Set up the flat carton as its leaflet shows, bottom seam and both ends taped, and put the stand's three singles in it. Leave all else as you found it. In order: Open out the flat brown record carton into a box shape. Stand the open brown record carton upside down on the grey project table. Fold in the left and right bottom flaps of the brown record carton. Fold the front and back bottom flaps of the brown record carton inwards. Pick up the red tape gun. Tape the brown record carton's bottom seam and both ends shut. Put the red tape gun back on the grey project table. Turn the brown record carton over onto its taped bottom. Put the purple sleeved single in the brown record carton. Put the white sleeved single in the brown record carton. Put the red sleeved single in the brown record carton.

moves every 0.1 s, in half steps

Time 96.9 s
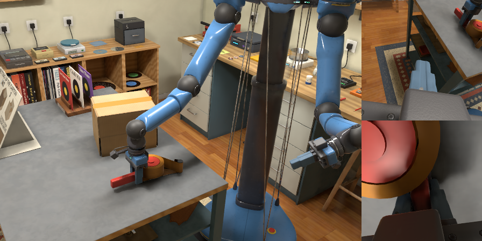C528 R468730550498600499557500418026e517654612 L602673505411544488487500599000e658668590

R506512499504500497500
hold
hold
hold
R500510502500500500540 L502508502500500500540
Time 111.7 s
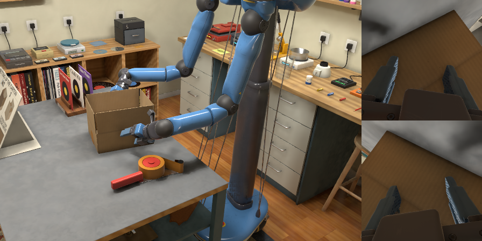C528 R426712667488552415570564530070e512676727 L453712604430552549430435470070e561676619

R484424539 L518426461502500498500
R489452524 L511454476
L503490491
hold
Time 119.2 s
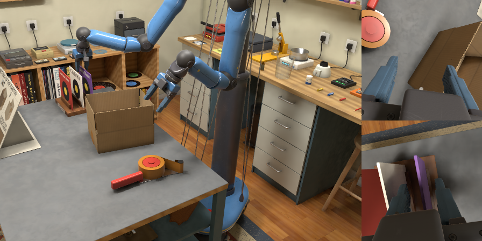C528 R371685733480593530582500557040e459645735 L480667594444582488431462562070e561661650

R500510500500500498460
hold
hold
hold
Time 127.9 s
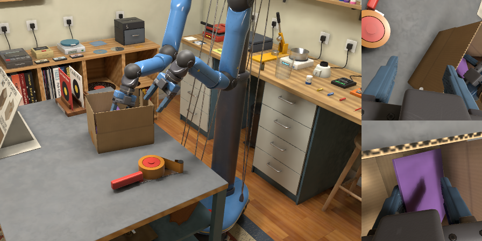C528 R439704623473591468415462463056e491653713 L480667594444582488431462562070e561661650

R530556514517504491500
R526556512515504494500
R524556511513504494500
R518550509511502494500
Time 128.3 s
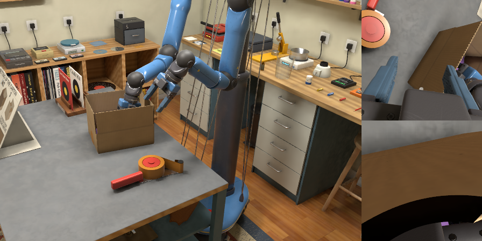C528 R445714626477595480412471462056e491651710 L480667594444582488431462562070e561661650

R513544508509502495500
R511542504507502495500
R509540503505500495500
R507538503505500495500
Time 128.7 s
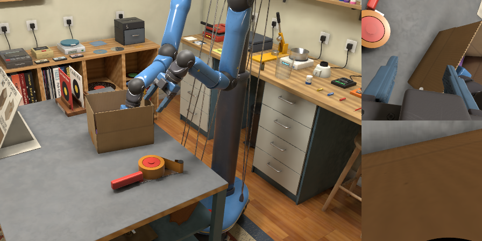C528 R447722627480597486411476462056e490649707 L480667594444582488431462562070e561661650

R509536503505500495500
R513524504507500491500
R515508506508500485500
R509478505506500485500
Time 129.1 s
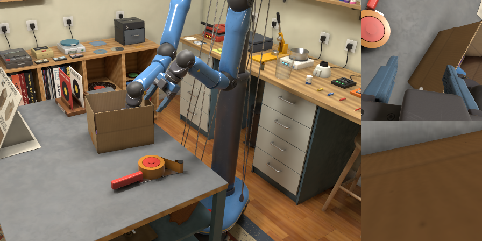C528 R450725628488599491409485461056e489647704 L480667594444582488431462562070e561661650

R502448502503500491500
R496430501501500496500
R494422501
R494414499498500500500
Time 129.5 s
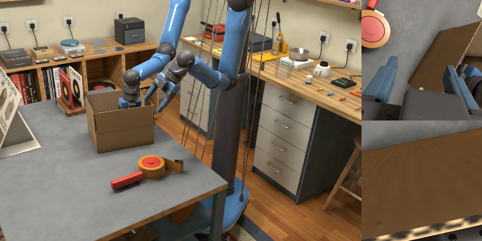C528 R449709628492599492409489460056e488648705 L480667594444582488431462562070e561661650

R493410495494500503500
R491406493490498503500
R489402494487498506500
R489402494487498506500
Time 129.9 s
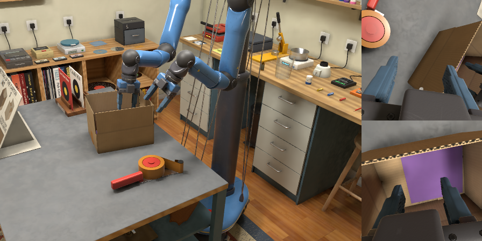C528 R447686626489598484410484460056e488648706 L480667594444582488431462562070e561661650

R489410494488500504500
R493446495492500503500
hold
hold
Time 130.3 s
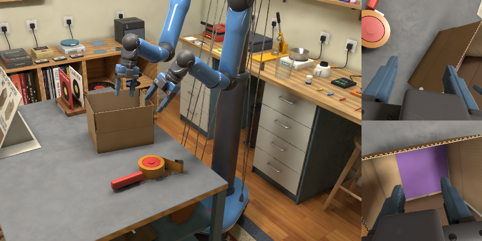C528 R446672626487597479410479461056e487647704 L480667594444582488431462562070e561661650

hold
hold
hold
R478508526496522501486
R453506552492546501500
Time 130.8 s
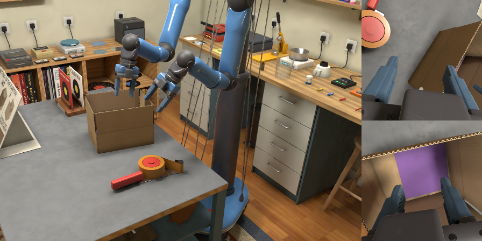C528 R444672627485597479408479467056e487648705 L480667594444582488431462562070e561661650

R443506563490554501500
R441508564490554501500
R441508564492554501500
R443506563492554503500
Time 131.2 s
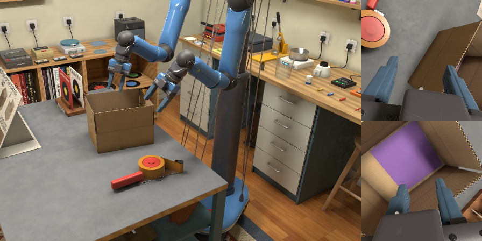C528 R431671641476595480403477509042e486651713 L480667594444582488431462562070e561661650

R445508565492554503500
R445510565492552503500
R445510565492552501500
R445510565492554501500
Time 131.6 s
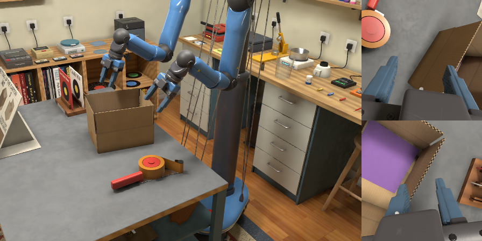C528 R419671656467593485415477548042e484653719 L480667594444582488431462562070e561661650

R445510567492554503500
R445508565492554503500
R445506565492554501500
R447506563492552501500
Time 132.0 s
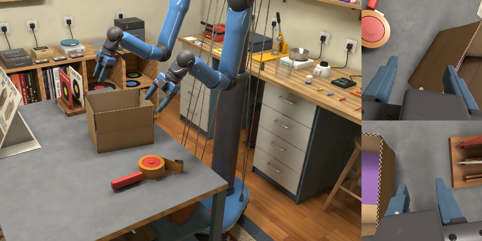C528 R407671670462592495442481579042e482653722 L480667594444582488431462562070e561661650

R447508565492552503500
R447510567492554503500
R447510567492554503500
R449510564492554501500
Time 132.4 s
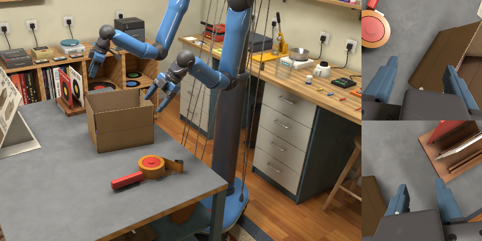C528 R395671685460591505479486597042e477652724 L480667594444582488431462562070e561661650

R449508564492552501500
R447508565492552503500
R447508563492554503500
R449510562492554501500
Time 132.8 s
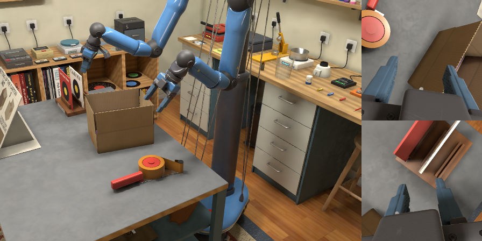C528 R384671699463592515520492598042e469650726 L480667594444582488431462562070e561661650

R449510564492552503500
R447508567492552503500
R447508565490554503500
R449508562490554503500
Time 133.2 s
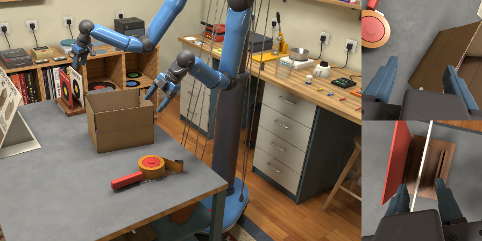C528 R372671713469592523558499582042e460644728 L480667594444582488431462562070e561661650

R449508562492552501500
R452506558492548501500
R473506534494530503500
R494508511
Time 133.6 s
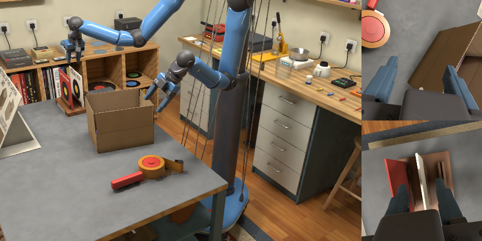C528 R362671724477594527581503558042e450638730 L480667594444582488431462562070e561661650

hold
R502508500
R500512500
R494534501
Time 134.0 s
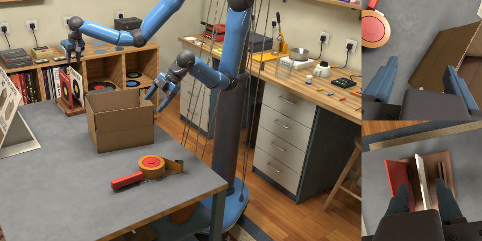C528 R363671725476593527581504558042e450638730 L480667594444582488431462562070e561661650

R488556504
R488560504500502500500
R492552503
R498546500500500500500
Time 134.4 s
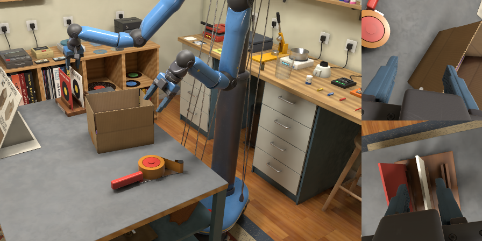C528 R360681725477593527582503557042e450638731 L480667594444582488431462562070e561661650

R502542498
R502528498
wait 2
R500510500500500500460
R500510500500500500460
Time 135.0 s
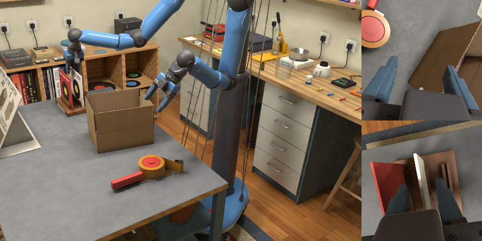C528 R360685725477593527582503557042e450638731 L480667594444582488431462562070e561661650

R500508500500500500460
hold
R500508500500500500462
hold
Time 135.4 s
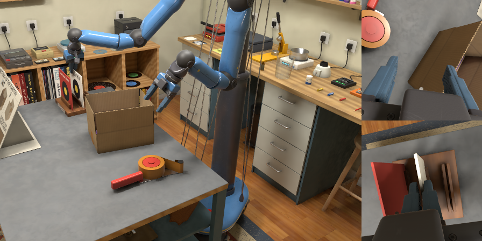C528 R360685725477593527582503557004e450638731 L480667594444582488431462562070e561661650

hold
hold
hold
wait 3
R502486502
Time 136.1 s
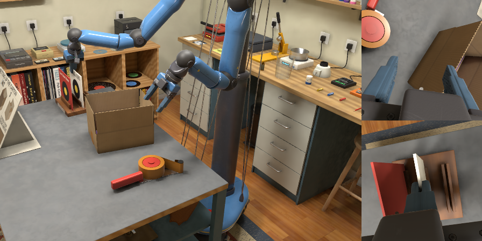C528 R360684725477593528582503557003e450638731 L480667594444582488431462562070e561661650

R504462501
R508446499502496500500
R513442492504490501500
R531456475509474503500
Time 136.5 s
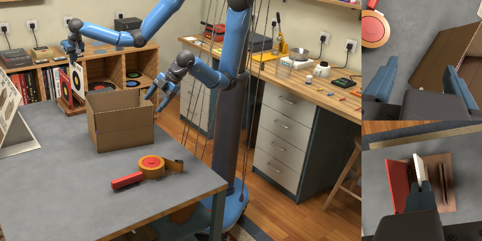C528 R363671724474593528578503563003e451638730 L480667594444582488431462562070e561661650

R550474456513458504500
R559482447515452506500
R558484445515450508500
R556486443517448507500
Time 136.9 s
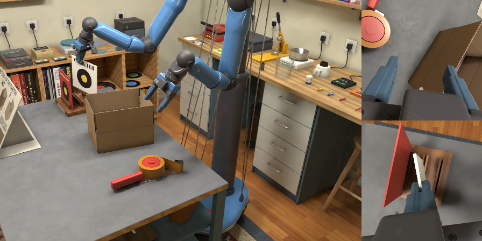C528 R375665712459588526550497587003e463647728 L480667594444582488431462562070e561661650

R554486441515448508500
R552484440515448506500
R553484437515448506500
R555482435513450508500
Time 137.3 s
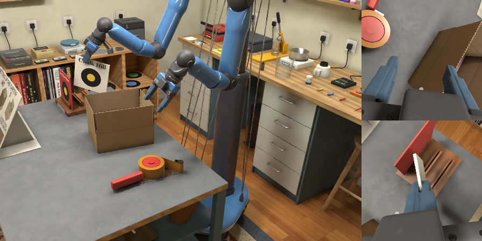C528 R387659698446583517512488599003e475652726 L480667594444582488431462562070e561661650

R555482435513450508500
R553482435513448508500
R553484433513448508500
R551484434513448508500
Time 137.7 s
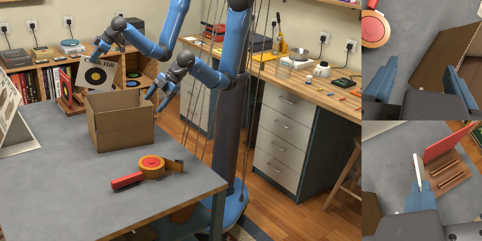C528 R399653684437578502475477594003e483655726 L480667594444582488431462562070e561661650

R549484434513448508500
R550484432514448510500
R550484432514448510500
R550482432513448508500
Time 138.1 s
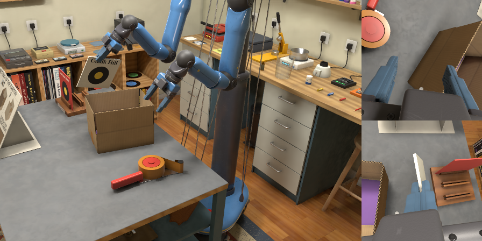C528 R410647669434574484443465574003e488656725 L480667594444582488431462562070e561661650

R553482433513450508500
R552484431513450508500
R550488430514448510500
R550490430514448510500
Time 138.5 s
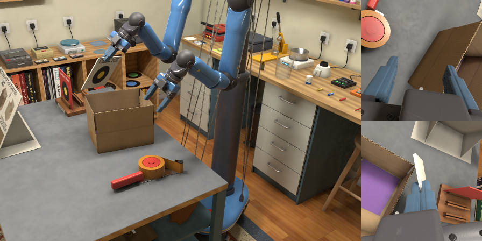C528 R421642654439572467423453543003e490655722 L480667594444582488431462562070e561661650

R552494429515448508500
R550494430515448508500
R548494430515448508500
R548496432515448508500
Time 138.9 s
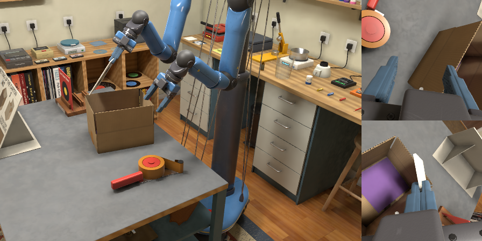C528 R432639638450573454416445504003e490653716 L480667594444582488431462562070e561661650

R549496434515450508500
R551498436515450508500
R548500442513452506500
R529504467509470503500
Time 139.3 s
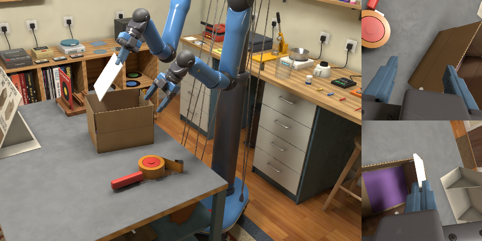C528 R442636625464576446424443469003e488650708 L480667594444582488431462562070e561661650

R511506490
hold
hold
hold
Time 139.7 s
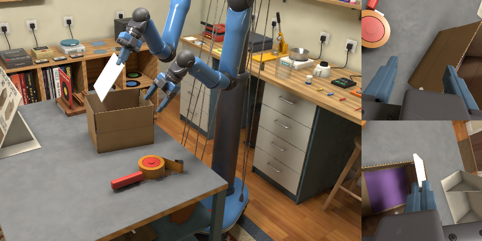C528 R443636624465577446425443467003e488649707 L480667594444582488431462562070e561661650

hold
R494546499
R486584500
R482598501502500498500
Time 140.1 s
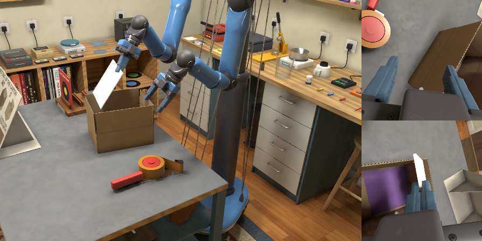C528 R441647624465577447424443467003e490651711 L480667594444582488431462562070e561661650

R482594501501500496500
R479590495501500494500
R474588490503500493500
R474586490503500493500
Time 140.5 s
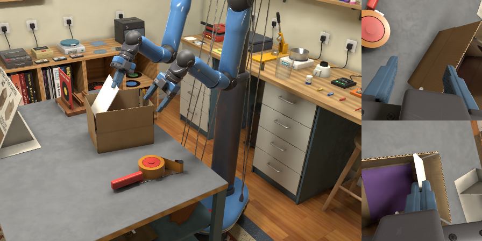C528 R435665623469580448422448466003e490653715 L480667594444582488431462562070e561661650

R476584491503500493500
R483580493
R487572496501500496500
R490568498501500496500
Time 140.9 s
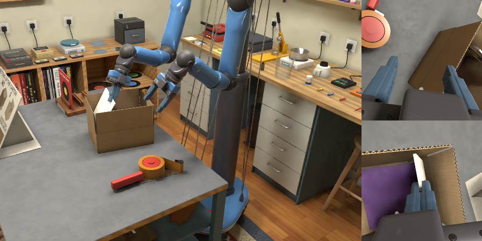C528 R432680621473582449420452465003e489653716 L480667594444582488431462562070e561661650

R490564498502500498500
R492556499
R496546499
R498540498500500500500
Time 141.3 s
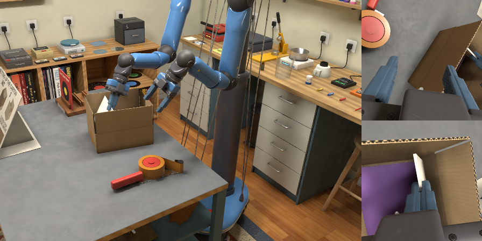C528 R430689621474582450419453465003e489653717 L480667594444582488431462562070e561661650

R500536500
R500524500
hold
hold
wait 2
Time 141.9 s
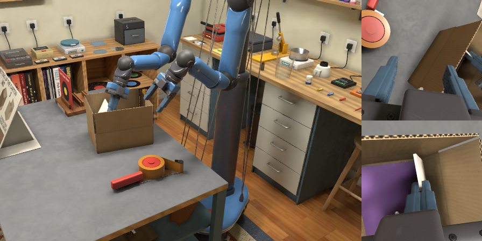C528 R430692620474582450419453465003e489654717 L480667594444582488431462562070e561661650

R500508502500500500540
R500508502500500500540
R500510500500500500540
R500510500500500500540
R500510500500500500540
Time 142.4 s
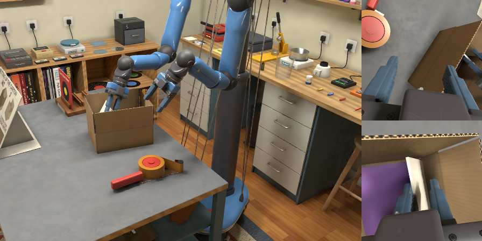C528 R430692620474582450419453465033e489653717 L480667594444582488431462562070e561661650

R500510500500500500530
hold
hold
hold
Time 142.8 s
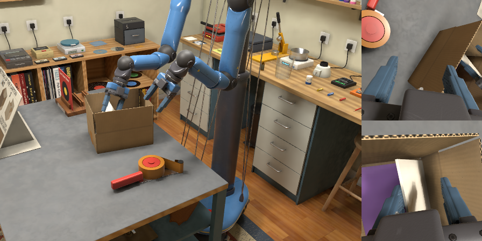C528 R430692620474582450419453465056e489653717 L480667594444582488431462562070e561661650

hold
R502514500502502502500
R502522500505506507500
R511534504511508506500
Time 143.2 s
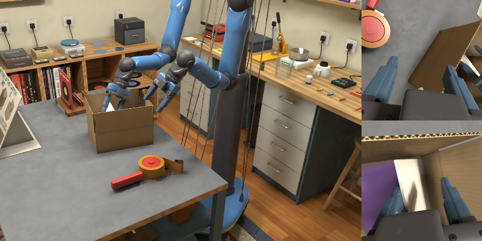C528 R431694620470583453419452466056e489653716 L480667594444582488431462562070e561661650

R526544512518508497500
R535550515523508490500
R537552517523506490500
R535554515521506491500
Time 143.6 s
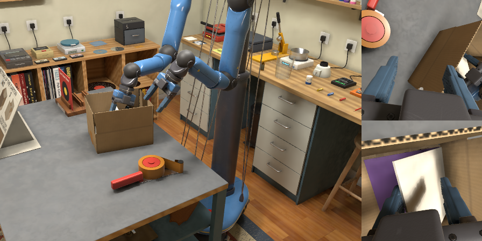C528 R438703624473591469415462463056e490653714 L480667594444582488431462562070e561661650

R532554513517506491500
R528554512515504494500
R524558511515504494500
R519554507513504494500
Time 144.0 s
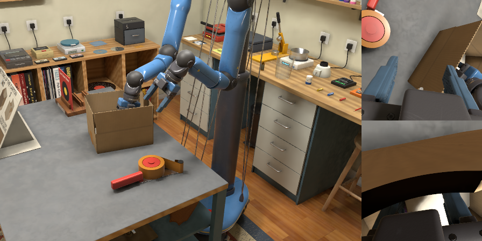C528 R444714626477595481412471462056e491651710 L480667594444582488431462562070e561661650

R513546506509502495500
R511542504507500495500
R509540505505500495500
R509538503503500495500
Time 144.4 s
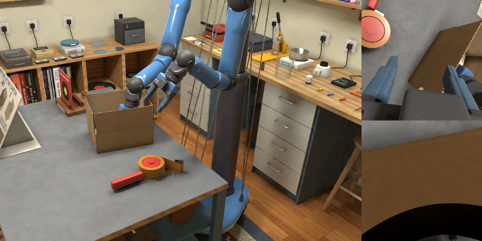C528 R446721627480597486411476461056e490650707 L480667594444582488431462562070e561661650

R509540503505502495500
R513532504507502493500
R515516506508500487500
R513492506506500485500
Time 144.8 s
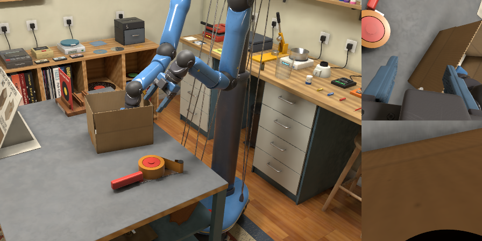C528 R449724628488599491409485461056e488648704 L480667594444582488431462562070e561661650

R507462503504500489500
R500440502503500493500
R498426500
R496418499498500500500
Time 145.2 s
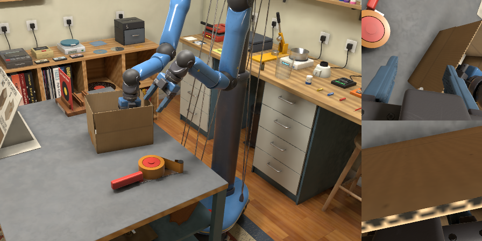C528 R449708628492599492409489461056e488648705 L480667594444582488431462562070e561661650

R491412495494498503500
R489406496492498503500
R489402494488500504500
R491400493486498504500
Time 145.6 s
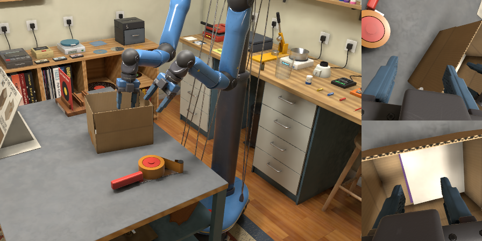C528 R447685627489598484409484461056e488648706 L480667594444582488431462562070e561661650

R491400495486498504500
R491424497490500503500
R496470499496500503500
R498502498
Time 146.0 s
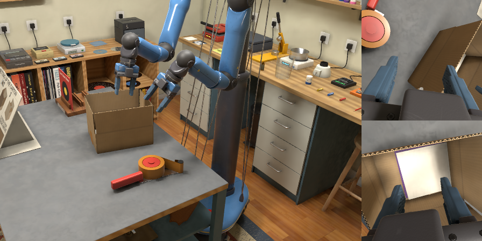C528 R446671626487597478410479461056e486647704 L480667594444582488431462562070e561661650

hold
hold
hold
R471508525496522501486
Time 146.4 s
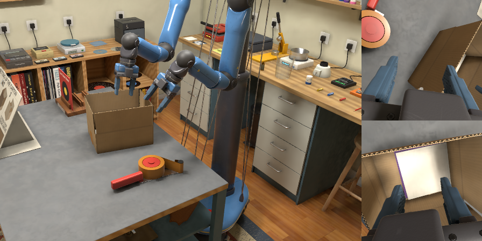C528 R445671627487597479409479463056e486647704 L480667594444582488431462562070e561661650

R445506549492546501500
R434508559492554501500
R434510559492554503500
R434508559492554503500
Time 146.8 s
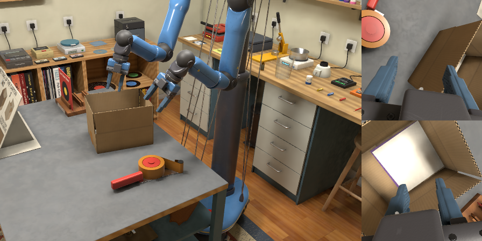C528 R430671639476595480403477504042e484650710 L480667594444582488431462562070e561661650

R434510561492554503500
R434510559492554503500
R436510560492554503500
R438510558492552503500
